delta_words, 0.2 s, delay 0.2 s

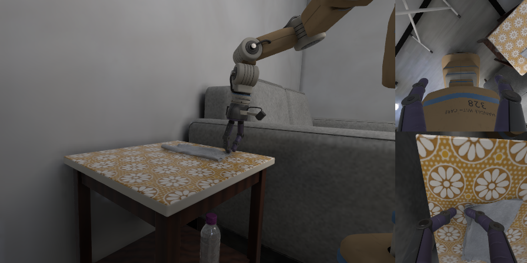R 115 130 686, -11 99 9, -64 0 -77, 17, tips 0 -17 146, 0 16 146. L 92 -268 116, 0 100 0, -9 0 100, 126, tips 0 75 146, 0 -74 147. Camera 650, 0 11 99, 100 -3 0

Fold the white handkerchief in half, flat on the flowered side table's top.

R right 6 down 1 away 3 tipaway 0 open 1t500500500i500500500 L right 0
